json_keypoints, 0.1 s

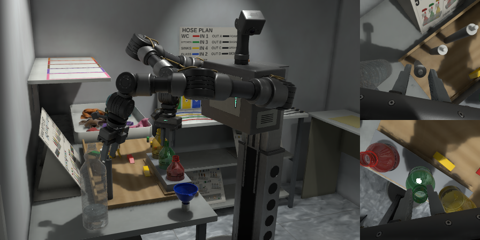R 399 -44 165, 6 4 -100, 54 -84 0, 27. L 692 37 197, 14 -28 -95, -89 -46 0, 35. Base. Camera 1110 1188 695, -51 -81 -29, -85 53 2
{"right": {"points": [392.3, -48.7, 284.6, 386.9, -24.2, 164.9, 412.0, -63.7, 164.9]}, "left": {"points": [675.1, 69.6, 311.4, 668.0, 23.9, 197.4, 716.4, 49.2, 197.3]}, "base": [0.0, 0.0, 0.000]}

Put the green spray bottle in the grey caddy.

{"right": {"points": [391.0, -48.5, 281.4, 387.3, -26.5, 161.8, 409.2, -61.0, 161.7]}, "left": {"points": [674.8, 69.8, 311.6, 667.7, 24.0, 197.5, 716.1, 49.3, 197.5]}}
